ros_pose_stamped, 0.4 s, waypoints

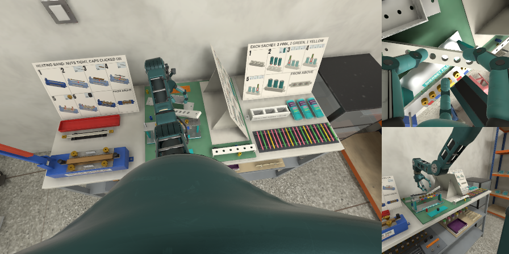R 585 0 144, -23 -38 -89, -83 -40 39, 66, tips 0 -41 153, 36 21 152, -36 21 153. Base. Head -7 62. Camera 94 -8 823, 47 -6 -88, -12 -99 0
pose: {position: {x: 0.5850, y: 0.0001, z: 0.1442}, orientation: {x: 0.837, y: -0.497, z: -0.003, w: 0.230}}
gripper: {position: 0.0661}
thumb: {thumb_x: 0.0000, thumb_y: -0.0413, thumb_z: 0.1526}
index: {index_x: 0.0357, index_y: 0.0206, index_z: 0.1524}
middle: {middle_x: -0.0359, middle_y: 0.0207, middle_z: 0.1529}
base: {forward: 0.0000, left: 0.0000, turn_left: 0.000}
head: {pan: -0.121, tilt: 1.082}

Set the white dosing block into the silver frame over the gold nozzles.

pose: {position: {x: 0.5906, y: -0.0003, z: 0.1156}, orientation: {x: 0.792, y: -0.544, z: -0.019, w: 0.276}}
gripper: {position: 0.0663}
thumb: {thumb_x: 0.0000, thumb_y: -0.0412, thumb_z: 0.1525}
index: {index_x: 0.0358, index_y: 0.0206, index_z: 0.1523}
middle: {middle_x: -0.0360, middle_y: 0.0208, middle_z: 0.1529}
